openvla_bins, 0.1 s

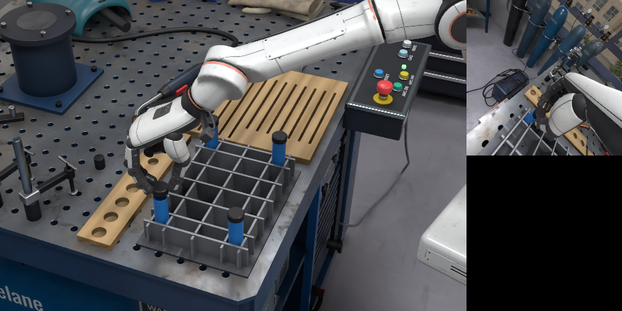R -147 54 1478, 1 77 64, -99 -9 12, 24, tips 21 41 177, 34 87 178, 9 85 178, -14 61 80, -31 59 72. Base. Camera 1129, 0 -77 -63

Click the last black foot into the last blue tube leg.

128 130 129 128 128 128 16 128 128 128 128 128 128 128 128 128 128 128 128 128 128 128 128 128 128
